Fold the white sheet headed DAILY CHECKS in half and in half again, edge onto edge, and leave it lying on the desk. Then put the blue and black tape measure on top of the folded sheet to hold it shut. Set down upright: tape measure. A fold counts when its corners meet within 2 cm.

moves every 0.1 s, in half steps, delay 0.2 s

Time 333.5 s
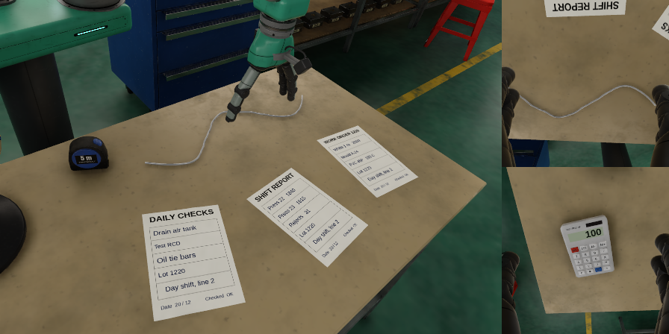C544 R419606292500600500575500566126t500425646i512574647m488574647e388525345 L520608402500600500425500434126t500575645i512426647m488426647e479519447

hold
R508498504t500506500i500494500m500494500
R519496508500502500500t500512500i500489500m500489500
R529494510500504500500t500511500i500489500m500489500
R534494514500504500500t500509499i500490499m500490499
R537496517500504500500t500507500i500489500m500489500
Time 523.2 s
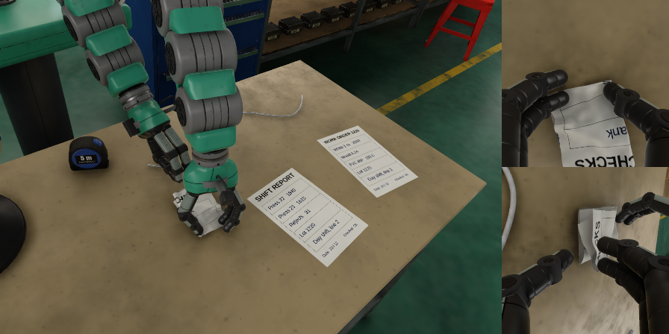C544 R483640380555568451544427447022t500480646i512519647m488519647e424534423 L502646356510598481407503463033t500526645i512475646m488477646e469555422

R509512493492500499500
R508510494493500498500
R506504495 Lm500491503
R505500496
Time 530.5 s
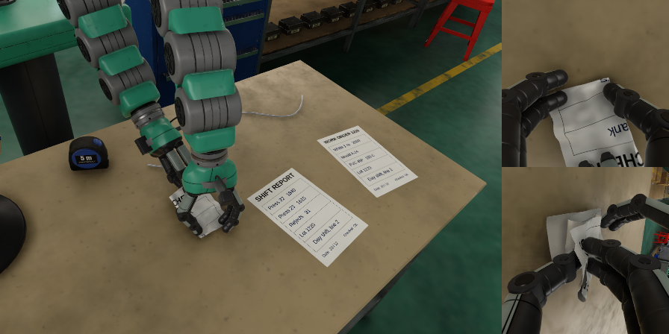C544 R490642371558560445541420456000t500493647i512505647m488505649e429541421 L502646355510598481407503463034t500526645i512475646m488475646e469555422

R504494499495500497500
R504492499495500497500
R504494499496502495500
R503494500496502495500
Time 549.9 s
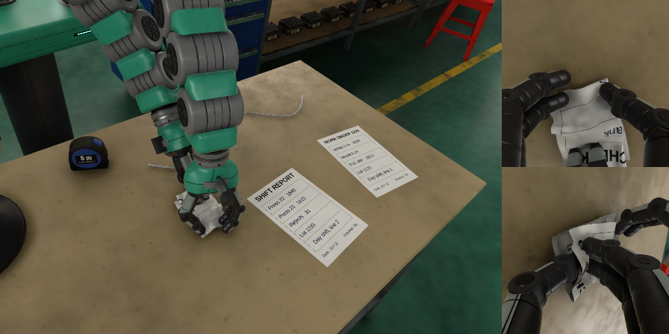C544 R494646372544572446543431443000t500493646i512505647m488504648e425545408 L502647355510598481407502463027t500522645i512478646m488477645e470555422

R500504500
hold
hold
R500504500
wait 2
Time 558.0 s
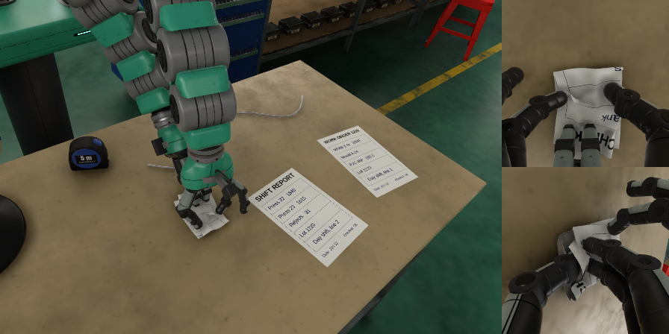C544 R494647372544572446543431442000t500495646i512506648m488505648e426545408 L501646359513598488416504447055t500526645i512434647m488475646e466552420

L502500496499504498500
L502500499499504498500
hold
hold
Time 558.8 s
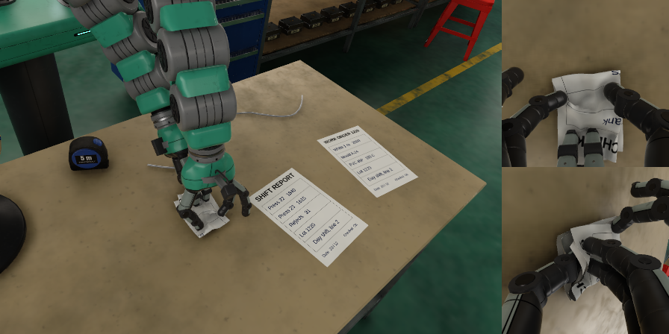C544 R494647372544572446543431442000t500495646i512506648m488505648e426545408 L502646359514598486413505451055t500526645i512434647m488475646e466552421

L500512500
L500514500
L500512500
hold
L500510500
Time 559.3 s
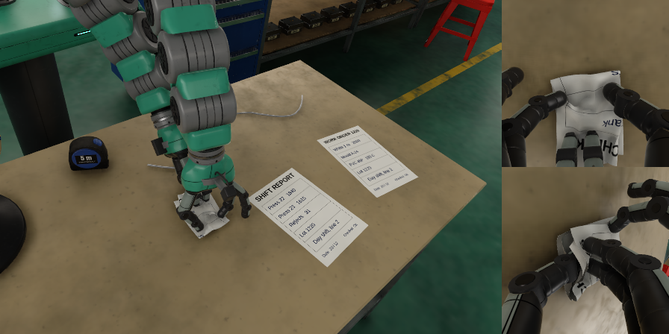C544 R494647372544572446543431442000t500495646i512506648m488505648e426545408 L501647358513598485413504451054t500525645i512434647m488474646e467553421

hold
L500512500
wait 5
Ri500503500m500503500
hold
Ri500503500m500503500
Ri500503500m500503500
Ri500503500m500503500
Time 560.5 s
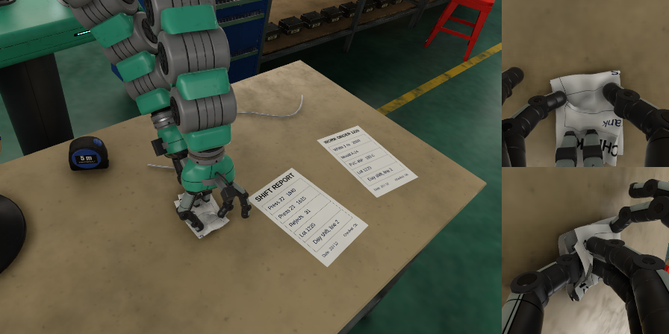C544 R494647372544572446543431442000t500497645i512509648m488508648e426545408 L501647358513598485413504451054t500525645i512434647m488474646e467553421

Ri500503500m500503500
Ri500503500m500503500
Ri500503500m500503500
Ri500503499m500503499
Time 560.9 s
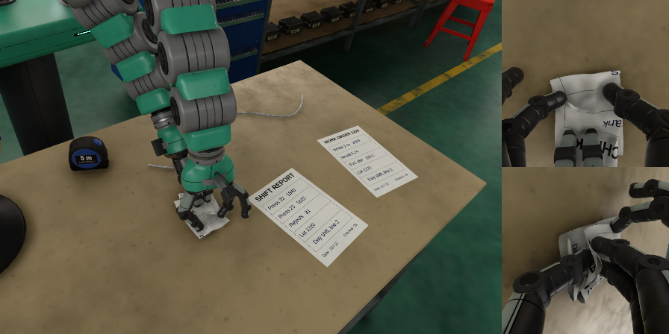C544 R494647372544572447543431442000t500501643i512514648m488512648e426546408 L501647358513598485413504451054t500525645i512434647m488474646e467553421

Ri500503500
Ri500503499m500503499
hold
Ri500500499
R500500500t500494502i500494499m500495500
R498494501t500474504i500498499m500499500
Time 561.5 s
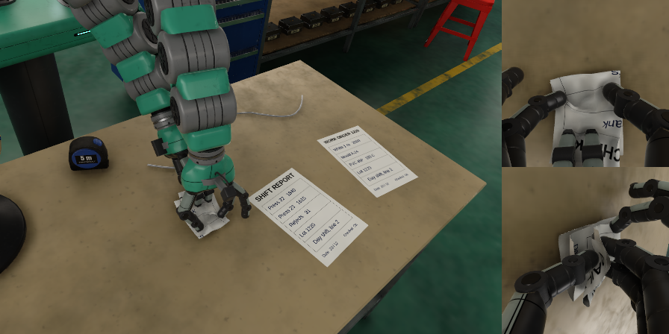C544 R494647372544572447543431442000t500504641i512518647m488516647e426546408 L501647358513598485413504451054t500525645i512434647m488474646e467553421

R497486505t500468504i500501500m500502500e488492497
R493484508t500482502m500504500e485492497
R493492511t500491501
R492496512t500495501
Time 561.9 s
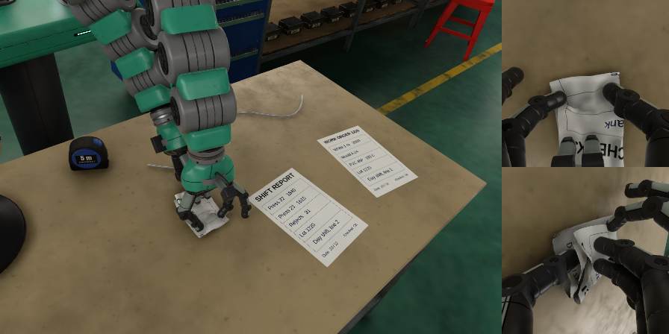C544 R493645373544572446543431442012t500486644i512516646m488515647e425545408 L501647358513598485413504451054t500525645i512434647m488474646e467553421

R493498513t500496501
R493500513
R492500512
R490500513t500498502
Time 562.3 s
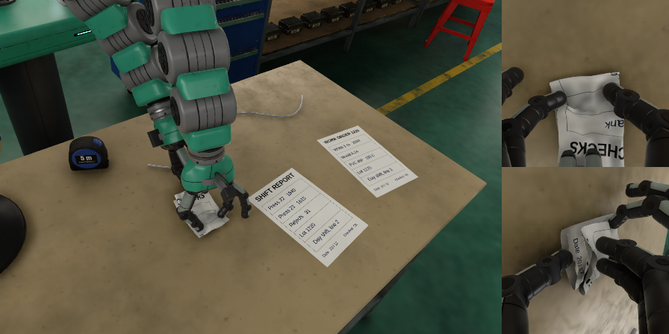C544 R491644375544572446543431442022t500479645i512518647m488518647e423544408 L501647358513598485413504451054t500525645i512434647m488474646e467553421

R490498513
R488496514t500499501
R487492516
R487488518t500502500
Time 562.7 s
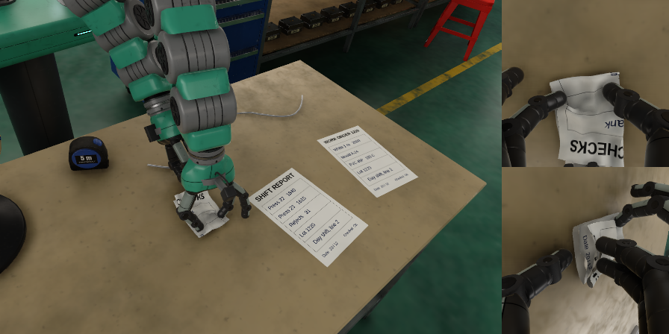C544 R489644379544572447543431442023t500478646i512518647m488518647e421543409 L501647358513598485413504451054t500525645i512434647m488474646e467553421

R485484520t500502499
R488488514t500502499
R497494505
hold
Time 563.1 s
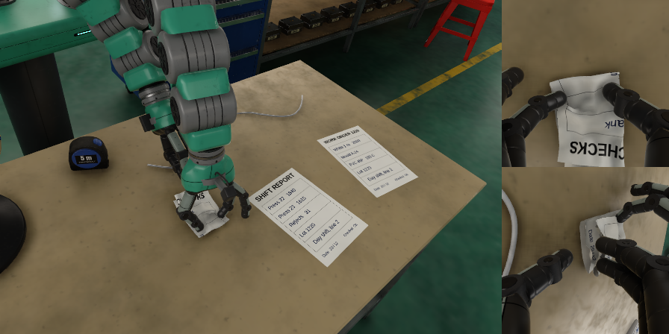C544 R486641382544572446543431442022t500479646i512518647m488518647e419540410 L501647358513598485413504451054t500525645i512434647m488474646e467553421

hold
R495494504502504496500t500499500i500501500m500501500
R491488507503508490500t500494500i500507500m500507500
R487484510503512488500t500488500i500512500m500512500
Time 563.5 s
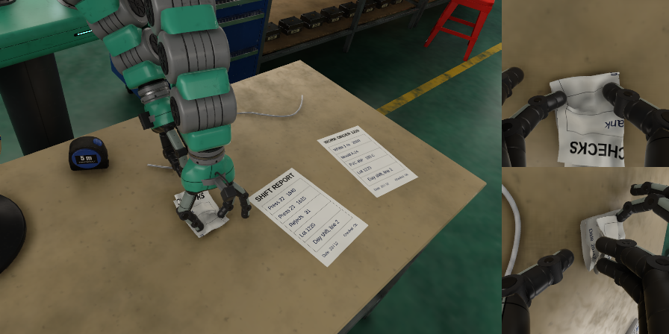C544 R486640383544572446543431442021t500480645i512518647m488518647e418540410 L501647358513598485413504451054t500525645i512434647m488474646e467553421

R485484510503514485500t500484500i500517500m500516500
R483484511503516482500t500483500i500518500m500518500
R482484512503518482500t500482500i500519500m500519500e479506496
R479482512505520481500t500482500i500519500m500519500e485498504
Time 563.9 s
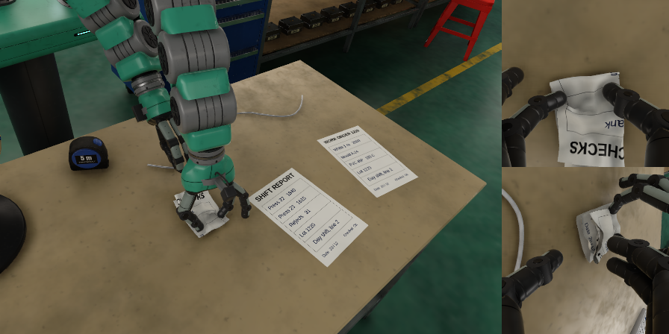C544 R483637385546569444530429437047t500467646i512531647m488531647e414540408 L501647358513598485413504451054t500525645i512434647m488474646e467553421

R476480514505522478500t500482500i500519500m500519500e483500504
R474480516508524478500t500486499i500514499m500514499e484500505
R474482516509526480500e489494512
R472486512509528480500t500496500e495492517
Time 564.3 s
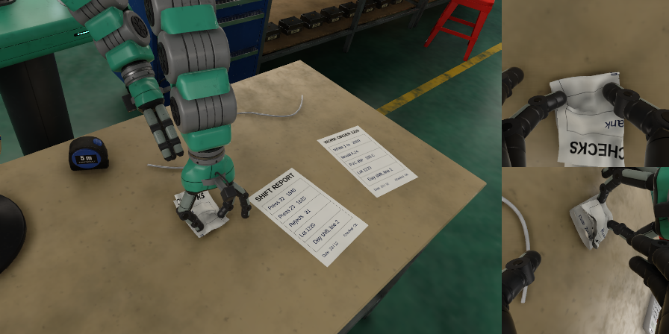C544 R478633387548564440512428432087t500447646i512552647m488552647e409541408 L501647358513598485413504451054t500525645i512434647m488474646e467553421

R470490514511528478500t500499500e498492517
R470490514512530480500e499488521
R469488512512530480500e497490518
R467488513511530478500e497490518
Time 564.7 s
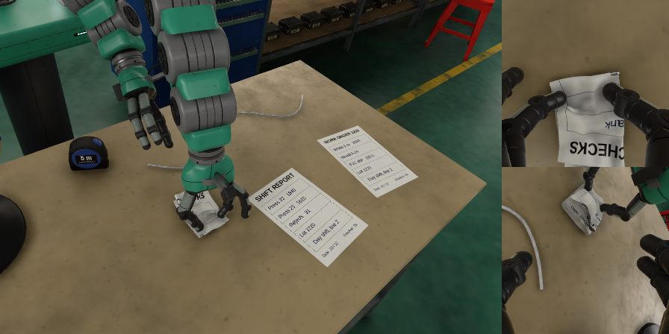C544 R471629391546561435483435426103t500439645i512559646m488559646e407539410 L501647358513598485413504451054t500525645i512434647m488474646e467553421

R464488513511532478500e493494513
R466488512511532478500e494490515
R466492515514532479500e499484521
R463494511514532479500e497484518
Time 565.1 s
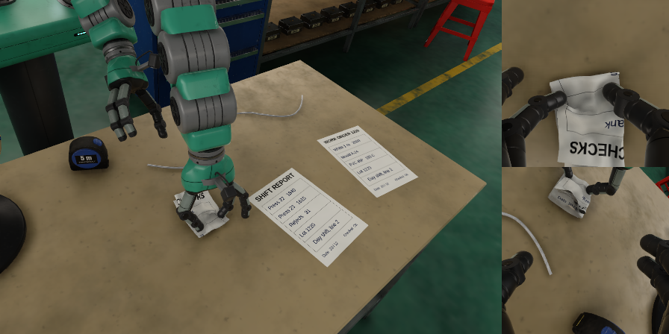C544 R464626394540560431457446428103t500440645i512559646m488559646e405537413 L501647358513598485413504451054t500525645i512434647m488474646e467553421

R462494507512530480500e493488511
R462494507512530480500e491488507
R462494507513530482500e489486506
R465496505513528482500e490488503
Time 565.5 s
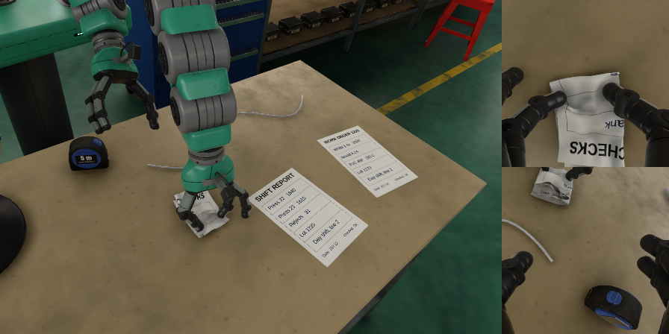C544 R456625396535561429434462435103t500440645i512559646m488559646e404534417 L501647358513598485413504451054t500525645i512434647m488474646e467553421

R467496503513528482500e485494494
R466498502512526483500e485496494
R463502501510524484500e489490499
R463506499509524485500e492488503
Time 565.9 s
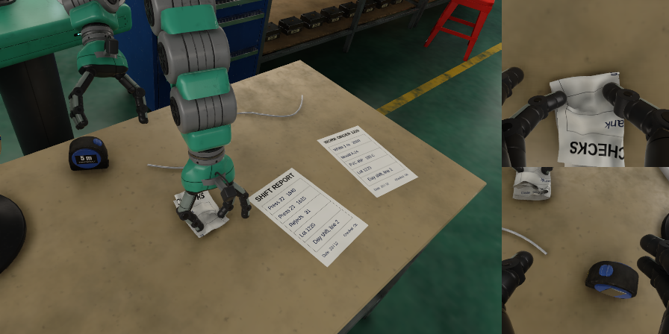C544 R448624397529564429417479448103t500440645i512559646m488559646e401532417 L501647358513598485413504451054t500525645i512434647m488474646e467553421

R466510499510522487500e495488504
R470512498510518490500e505476522
R473512498508516491500e520458553
R476512499507512492500e530452579
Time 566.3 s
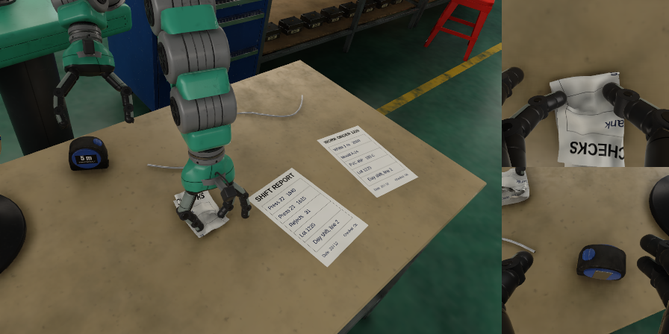C544 R440625397524566429408492461103t500440645i512559646m488559646e399530417 L501647358513598485413504451054t500525645i512434647m488474646e467553421

R480510498505510493500e528458593
R485506497506510495500e523470589
R493502498505508496500e512482554
R497500500
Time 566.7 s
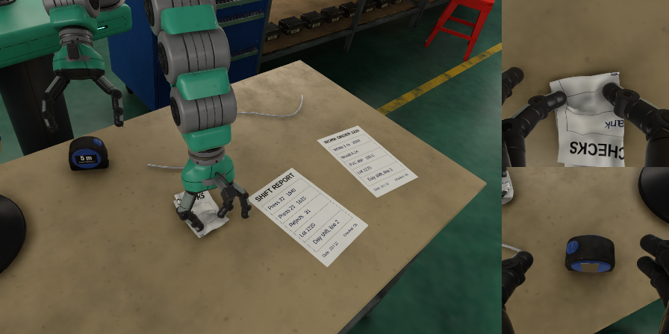C544 R436628397523567429405498468103t500440645i512559646m488560646e404521432 L501647358513598485413504451054t500525645i512434647m488474646e467553421

hold
hold
R502508496t500504500i500496500m500496500
R503514495t500504501i500497501m500497501
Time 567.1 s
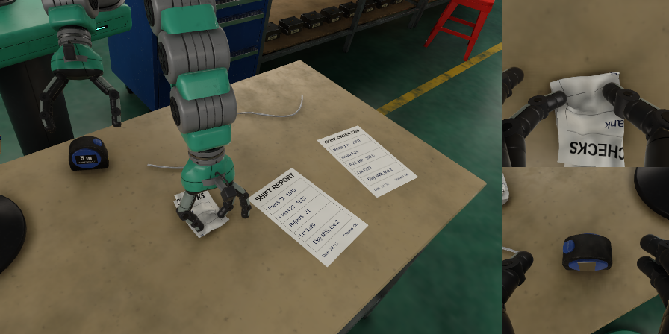C544 R435628397521568430404501472103t500440645i512559646m488560646e406519439 L501647358513598485413504451054t500525645i512434647m488474646e467553421

R505520493501502502500t500507501i500494501m500494501
R505522493t500501500i500499500m500499500
R503526490501502502500t500501500i500497500m500497500
R503528490500502500500t500498500i500500499m500500499
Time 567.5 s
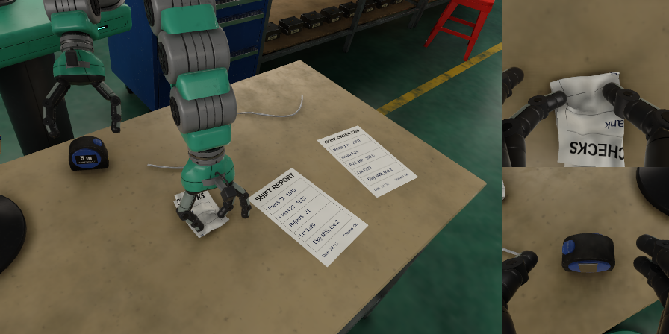C544 R435631395520568430404500473093t500445646i512555647m488555647e408521438 L501647358513598485413504451054t500525645i512434647m488474646e467553421

R504530489500502500500t500499500i500499500m500499500
R504530489t500500499i500501500m500501500
R503530490
R501528492t500501500
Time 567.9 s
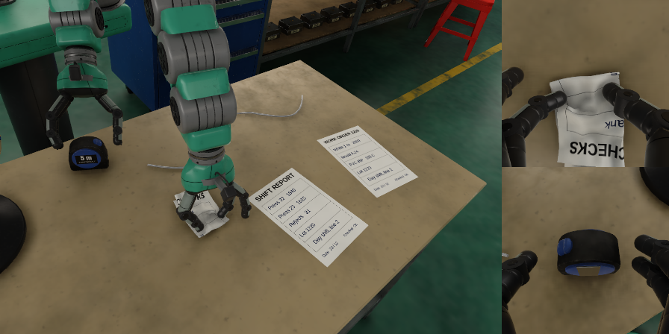C544 R436637393519569430403500474093t500443646i512554647m488554647e412526436 L501647358513598485413504451054t500525645i512434647m488474646e467553421

R502524493e516520500
R501518494
R502508496
hold
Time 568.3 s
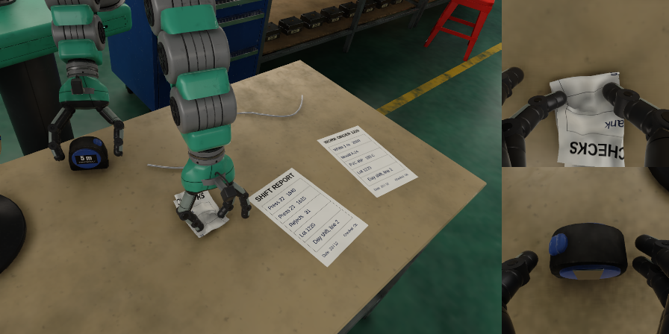C544 R437643391519569430403500474093t500444646i512555647m488555647e416532435 L501647358513598485413504451054t500525645i512434647m488474646e467553421

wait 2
Rt500505500i500495500m500495500
hold
Ri500495500m500495500
Ri500495500m500495500
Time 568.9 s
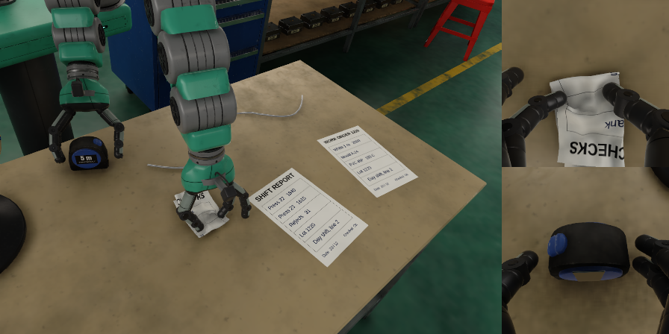C544 R437644391519569430403500474091t500446646i512554647m488554647e417533435 L501647358513598485413504451054t500525645i512434647m488474646e467553421

Rt500501500i500495500m500495500
Rt500502500i500495500m500495500
Rt500503500i500495500m500495500
Rt500504500i500495500m500495500
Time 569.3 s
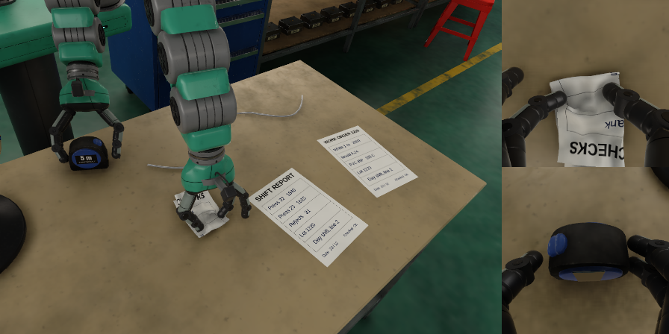C544 R437643391519569430403500474081t500449646i512548647m488548647e417533435 L501647358513598485413504451054t500525645i512434647m488474646e467553421

Ri500495500m500501500
Rt500503500i500495500m500501500
Rt500503500i500499500m500502500
Rt500504500i500501500
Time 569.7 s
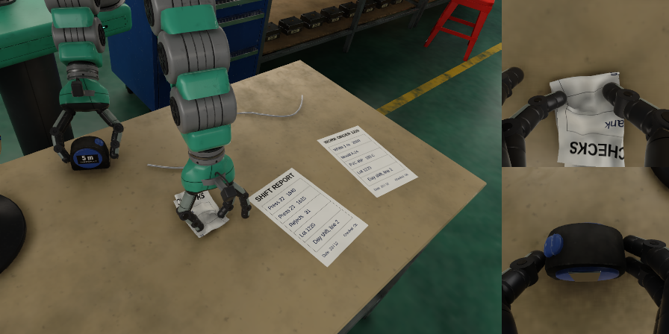C544 R437643391519569430403500474073t500453646i512542647m488544647e417533435 L501647358513598485413504451054t500525645i512434647m488474646e467553421

Rt500505500i500501500
Ri500496500m500496500
Rt500512499i500488499m500489500
Rt500520497i500481498m500483499
Rt500521496i500481497m500484498
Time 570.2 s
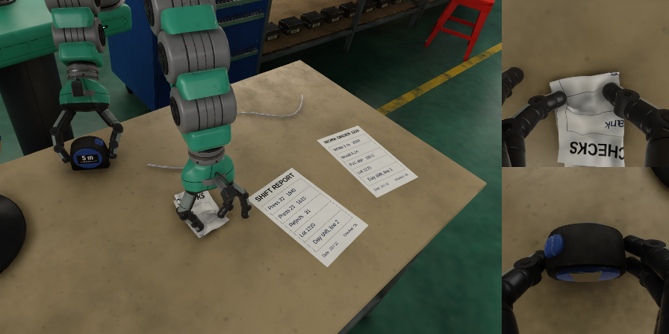C544 R437643391519569430403500474070t500457646i512542647m488545647e417533435 L501647358513598485413504451054t500525645i512434647m488474646e467553421

Rt500524495i500479496m500482497
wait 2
R501490502
R503482500
R504476499
R507474499
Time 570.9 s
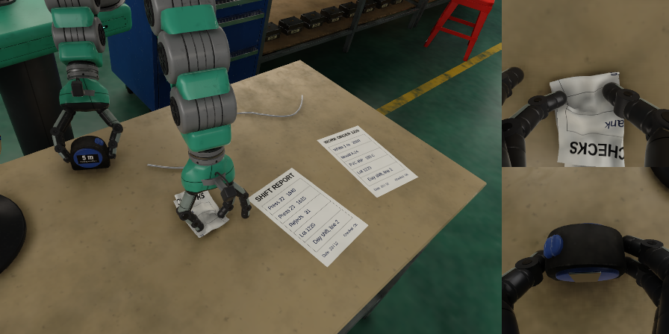C544 R437643391519569430403500474065t500458645i512540647m488541647e416532435 L501647358513598485413504451054t500525645i512434647m488474646e467553421

R510474500500498500500
R514480499500494500500
R522486495500492500500
R529488495500490500500
